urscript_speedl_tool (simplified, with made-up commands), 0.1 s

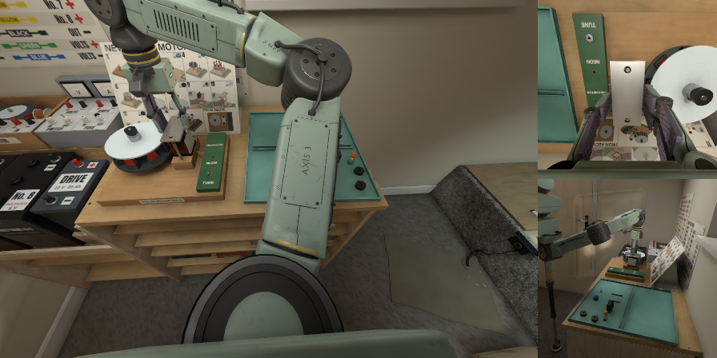R -258 306 437, 0 100 0, -100 0 -6, 49. Base. Head -3 52. Camera 468, 0 78 62, 100 0 0

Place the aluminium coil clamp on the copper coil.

speedl(in_tool([0.001, 0.002, 0.023, 0.00, 0.00, 0.00]), a=5)
rq_move(175)
set_base([0.000, 0.000, 0.00])
set_head([0.00, 0.00])
